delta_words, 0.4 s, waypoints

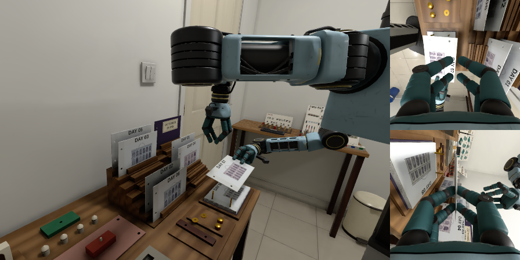R 211 336 722, -66 9 -75, 7 -98 -17, 0, tips 19 -4 130, 19 7 131, -19 7 130, -19 -4 130. L 95 216 643, 2 100 -2, -86 3 51, 7, tips 18 12 130, 19 -11 130, -19 -10 130, -19 11 130. Base. Camera 454, 2 28 96, 100 -8 0

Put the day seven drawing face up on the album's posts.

R right 2 down 21 away 4 tipnear 2 cw 1 tipright 8t500530478i500457461m500460464r500540463 L right 1 up 3 near 1 tipaway 7 tipleft 11 open 5t500502501i500497501m500497501r500503501 B500500500
